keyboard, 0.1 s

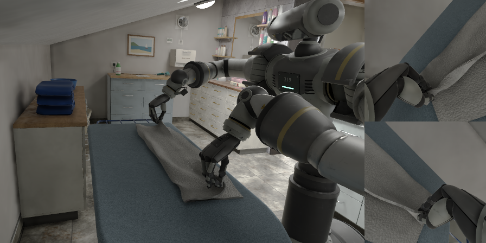R -85 283 1067, 2 100 0, -92 2 -39, 0, tips 12 29 103, 18 39 105, 4 40 106, -10 38 102, -23 40 92. L 96 284 567, 14 99 0, 95 -13 30, 1, tips 12 -25 105, 18 -38 104, 3 -39 106, -11 -38 102, -24 -67 92. Camera 1206, 2 25 97, 100 -7 0

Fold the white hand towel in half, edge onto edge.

R> d1 f1 L> d1 f1 x1 little 1 1 0
